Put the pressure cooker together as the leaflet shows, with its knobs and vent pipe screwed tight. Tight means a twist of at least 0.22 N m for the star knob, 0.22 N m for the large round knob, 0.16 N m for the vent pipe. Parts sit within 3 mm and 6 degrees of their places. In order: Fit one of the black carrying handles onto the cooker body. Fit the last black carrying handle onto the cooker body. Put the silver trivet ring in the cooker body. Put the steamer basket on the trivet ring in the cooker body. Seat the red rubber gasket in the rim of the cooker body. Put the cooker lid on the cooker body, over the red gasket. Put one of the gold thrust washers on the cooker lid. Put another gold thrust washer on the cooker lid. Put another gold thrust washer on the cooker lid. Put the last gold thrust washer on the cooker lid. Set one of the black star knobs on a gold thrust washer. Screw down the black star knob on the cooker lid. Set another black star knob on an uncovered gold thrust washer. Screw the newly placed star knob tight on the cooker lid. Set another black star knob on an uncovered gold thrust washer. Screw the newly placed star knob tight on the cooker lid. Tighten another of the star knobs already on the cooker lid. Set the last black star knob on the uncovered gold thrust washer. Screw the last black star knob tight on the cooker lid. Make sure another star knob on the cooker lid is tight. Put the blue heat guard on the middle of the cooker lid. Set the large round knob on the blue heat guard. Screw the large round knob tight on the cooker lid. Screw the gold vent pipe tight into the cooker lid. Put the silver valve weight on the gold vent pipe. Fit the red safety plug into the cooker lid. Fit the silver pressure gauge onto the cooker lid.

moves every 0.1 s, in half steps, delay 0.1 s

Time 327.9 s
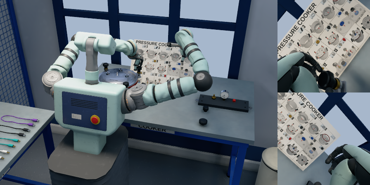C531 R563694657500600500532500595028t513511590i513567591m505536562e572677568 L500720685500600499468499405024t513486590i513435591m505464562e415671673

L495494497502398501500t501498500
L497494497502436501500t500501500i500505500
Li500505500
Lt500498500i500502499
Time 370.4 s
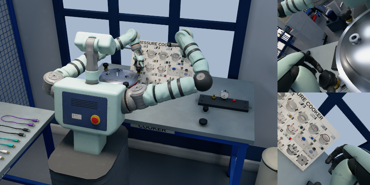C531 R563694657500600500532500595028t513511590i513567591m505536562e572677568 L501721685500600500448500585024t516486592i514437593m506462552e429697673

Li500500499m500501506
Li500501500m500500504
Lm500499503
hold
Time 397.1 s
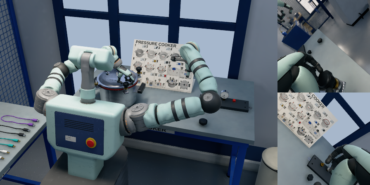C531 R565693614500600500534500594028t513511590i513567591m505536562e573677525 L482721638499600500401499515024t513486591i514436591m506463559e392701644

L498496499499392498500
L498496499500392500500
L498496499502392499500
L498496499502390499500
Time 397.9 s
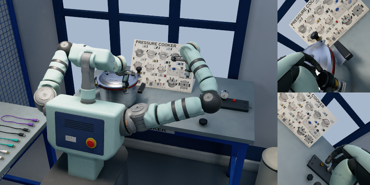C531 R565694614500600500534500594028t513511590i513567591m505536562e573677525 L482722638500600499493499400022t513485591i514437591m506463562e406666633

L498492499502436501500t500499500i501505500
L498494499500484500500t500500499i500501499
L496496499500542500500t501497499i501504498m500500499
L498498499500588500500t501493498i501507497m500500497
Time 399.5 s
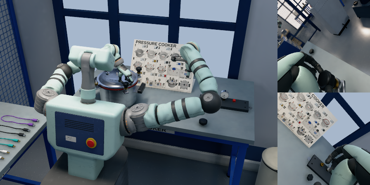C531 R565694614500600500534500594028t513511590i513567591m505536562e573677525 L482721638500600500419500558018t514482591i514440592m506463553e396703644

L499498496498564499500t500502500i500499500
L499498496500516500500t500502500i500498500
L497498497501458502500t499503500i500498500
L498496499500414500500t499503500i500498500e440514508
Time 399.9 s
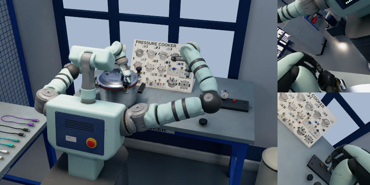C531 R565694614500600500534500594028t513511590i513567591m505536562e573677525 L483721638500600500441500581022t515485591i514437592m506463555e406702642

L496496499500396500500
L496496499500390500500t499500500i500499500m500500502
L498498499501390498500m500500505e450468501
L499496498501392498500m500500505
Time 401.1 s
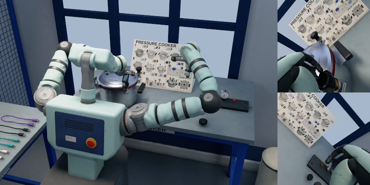C531 R565694614500600500534500594028t513511590i513567591m505536562e573677525 L482722639501600499493499400022t513485591i514437592m506463562e405666633

L496492499502436501500t500501500i500505500
L498494499t500500499i499502499
Lt501496499i500504498m500500498
Lt501492498i501507497m500500497
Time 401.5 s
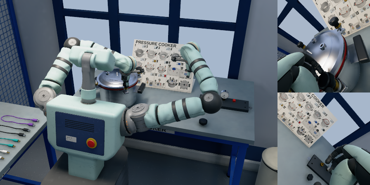C531 R565694614499600500534500594028t513511590i513567591m505536562e573677525 L482721639500600501531501405021t513485591i514440592m506463562e417657624

L497498497500506500500t501492498
L499498496498544501500t501491498i501508497m500500497
L499498498498588501500
L498498499500606500500m500500497
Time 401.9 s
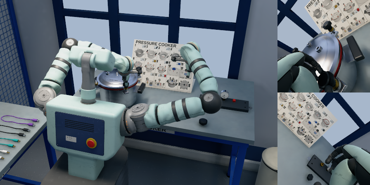C531 R565693614499600500534500594028t513511590i513567591m505536562e573677525 L482721638500600500508500400018t514483590i514440592m506463559e414659627

L498498499499608498500
L498498499499608498500e421608551
L499498496500610500500i502509497m500500497
L499498496500610500500
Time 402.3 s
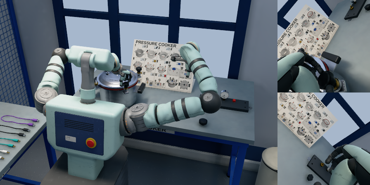C531 R565693614500600500534500594028t513511590i513567591m505536562e573677525 L482721638500600500432500426018t516483591i514440592m506463556e396678640

L498498499499610498500t496493498
L494498502499610498500e493584511
L493500504498608499500t493493497m500499499
L495500506498610499500
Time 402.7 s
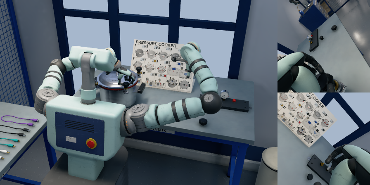C531 R565693613500600501534500594028t513511590i513567591m505536562e573677525 L483721637499600501400499500017t518482591i514441592m506463554e389696644

L499500502498610499500t496495498i501507497
L499500498498610501500t499498500i500504499
L499500498500604500500t500501500i500501500m500501501
L499498496499566498500t501502501i501500500
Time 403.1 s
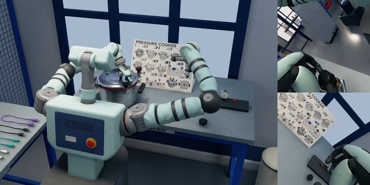C531 R565694614500600500534500594028t513511590i513567591m505536562e573677525 L482721638500600500432500573019t518482591i514439592m506462553e400703643

L496496495500516500500t500502500i501500499
L495496497501464502500t499503500i500498500
L498498499500426500500t499504500i500497500
L498498499499412498500t499502500e439510506
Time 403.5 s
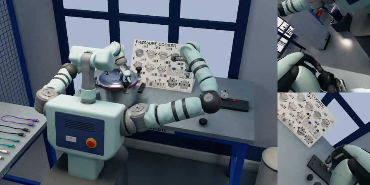C531 R565693614500600500534500594028t513511590i513567591m505536562e573677525 L482721638500600500437500577021t518485591i514438592m506463554e404702643

L498496499499408498500t499500500i500498500m500500502
L498496499499408498500t497499500m500500505
L498498499499408498500i499500500m500500505
L498496499499408498500t497500499i499500499m500500505e482458497
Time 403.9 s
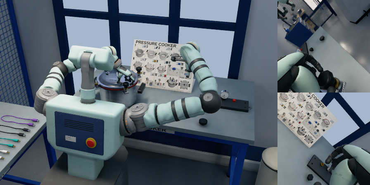C531 R565693614500600500534500594028t513511590i513567591m505536562e573677524 L482721638500600500401500511024t516486591i514435592m506464557e391700644

L498496499500408500500t498497499i500503499m499500504
L498496499500408500500t499495500i500505500
L498496499499414498500t500497500
L498496499501446498500t500501500i501505500m500500501
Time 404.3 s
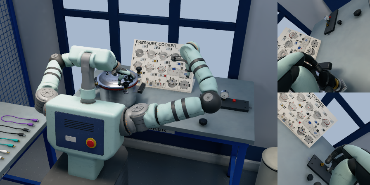C531 R565693614500600500534500594028t513511590i513567591m505536562e573677525 L482721639500600500417500445020t513484591i514439592m505464562e390688642

L498496499502486499500t500500499i500502499
L498496499500534500500t501496499i501504498m500500498
L495498497498570501500t501494499i501504498
L496498499500584500500t500496500m500500497
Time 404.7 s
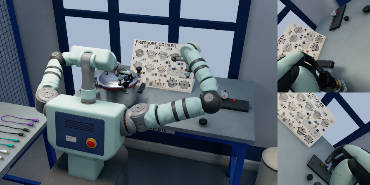C531 R565694614499600500534500594028t513511590i513567591m505536562e573677525 L483721638500600500415500448020t514484590i514440591m505464561e391685642

L497496497499586498500t500497499m501500497e498566509
L499496496499586498500t499496499i501506498
L499498496500588500500t499497499i501505498
L498498499500588500500t499499500i500501500m499500501
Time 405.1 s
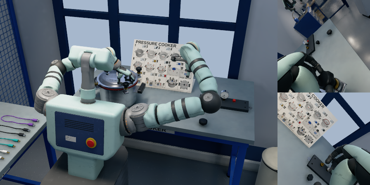C531 R565693614500600500534500594028t513511590i513567591m505536562e573677525 L482721638500600500401500510018t515483590i514440591m506463558e389698644

L498498499500582500500t499501500i500499500
L498498499500550500500t499502500i500498500
Lt499500500i500499500
L498498499500496500500t499500500
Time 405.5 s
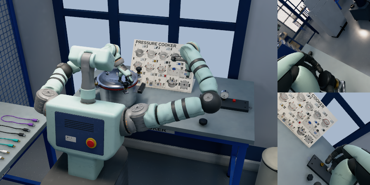C531 R565694614500600500534500594028t513511590i513567591m505536562e573677525 L482721638500600499416501554021t516484591i514438591m505463559e396702644

L498498499500486500500t499504500i500497500
Lt499506500i499496500
Lt498505500i499496500
Lt499501500m500500502
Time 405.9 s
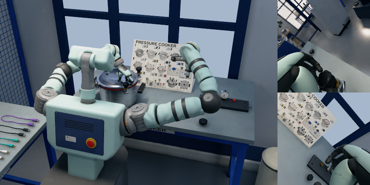C531 R565693614500600500534500594028t513511590i513567591m505536562e573677525 L482721638500600499413500549027t515489591i513435591m505463559e396702644

hold
Lt499497500i500503500m501500503
Lt500494500i501505500
hold
Li501505500
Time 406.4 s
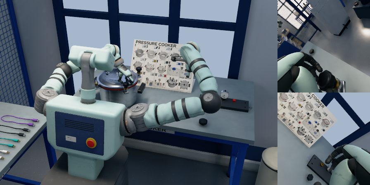C531 R565693614500600500534500594028t513511590i513567591m505536562e573677525 L483721638500600499413500549024t513487591i513436591m505464562e396702644

Lt500501500i500505500
Lt500503500i500501500
Lt500494498i501507497m500500499
Lt501483495i503515492m500500497
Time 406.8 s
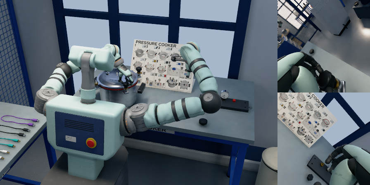C531 R565693614500600500534500594028t513511590i513567591m505536562e573677525 L483721638500600499413500549021t513486591i514440592m506464563e396702644

Lt502477492i504520489
Li504520489m500500497
Lt502477491i504523488m500500497
hold
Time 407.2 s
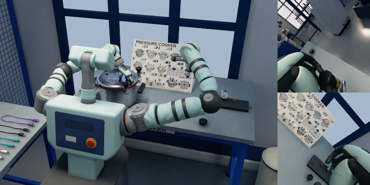C531 R565694614500600500534500594028t513511590i513567591m505536562e573677525 L483721638500600499413500549018t514483591i515440591m506463559e396702644

Lm500500497
L497498497500508500500t502477490
L497498497500516500500
L497498497500518500500m500500498
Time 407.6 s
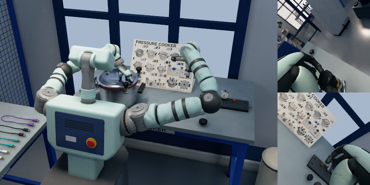C531 R565694614500600500534500594028t513511590i513567591m505536562e573677525 L483721638500600499414500551018t514483591i515440592m506463556e396702644

L496498495502520499500
L496498495502520499500
L496498495500520500500m500499498
L496498495500522500500
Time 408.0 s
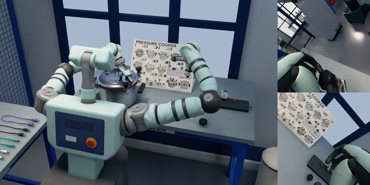C531 R565694614500600500534500594028t513511590i513567591m505536562e573677525 L483721639500600500422500562018t517482591i514440592m506463554e399702643

L496498495500522500500
L494498495499520498500
L494498494499522498500
L494498495500522500500
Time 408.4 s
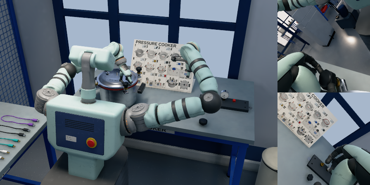C531 R565694614500600500534500594028t513511590i513567591m505536562e573677525 L483721638500600499431500572018t520482591i514441592m506462553e402702643

L496498495500522500500t493478490i505523486
hold
hold
Lt490478489
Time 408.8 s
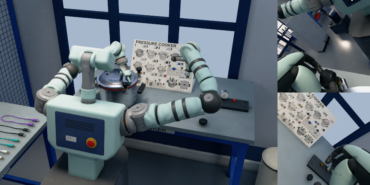C531 R565694614500600500534500594028t513511590i513567591m505536562e573677525 L483721638500600499440501580018t523482591i514441592m506462552e405701643

hold
hold
L497496497500500500500t489478489i505523485
hold
hold
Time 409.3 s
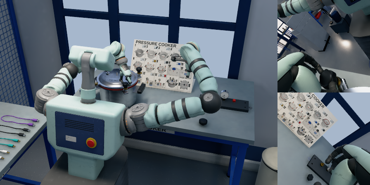C531 R565693614500600500534500594028t513511590i513567591m505536562e573677525 L483721638499600499438500578018t523482591i514441592m506462552e404701643

Lt488478489
Lt494485494i503516492
Lt498497499i500503499
Lt500501500i500499500
Lt500502500i500498500
Lt499502500i500498500
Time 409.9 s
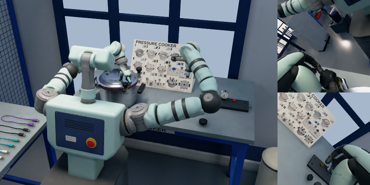C531 R565694614500600500534500594028t513511590i513567591m505536562e573677525 L483721638499600499438500579018t523482591i514441592m506462552e405701643

L498498499t499503500i500497500
Lt496507499i499493499m500501503
Lt492506499i499494499m500500505
Lt494502499m500500505
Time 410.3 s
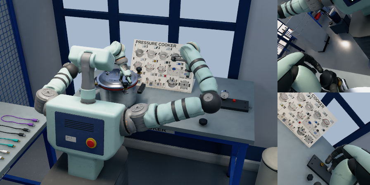C531 R565693614500600500534500594028t513511590i513567591m505536562e573677525 L483721638500600499439500580025t522487591i513436592m506463553e405701643

Lt495499500i500499500m500500505
Lt497499500m500500505
hold
Li500501500m500500502
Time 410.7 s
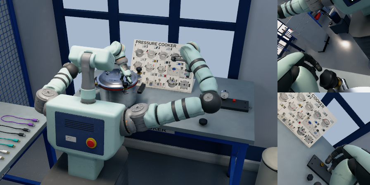C531 R565693614500600500534500594028t513511590i513567591m505536562e573677525 L483721638500600499440500580029t515489591i513432592m506463560e405701643

Lt499500500
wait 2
R506510505500498500500t500499500i499501500 L495484497502504499500
R516528512500496500500 L491470498
R529552520500494500500 L482468503500494500500
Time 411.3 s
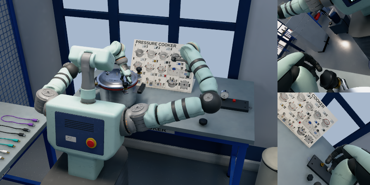C531 R565695615499600500533500594028t513511590i513567591m505536562e573677525 L483720638500600500441500580028t513489591i513433592m506463562e405701643

R543572531502492499500 L469474507499482498500
R549580537501490498500 L453480512499472498500
R550580539499488498500 L444482515500468500500
R549584537500488500500 L441484518500466500500
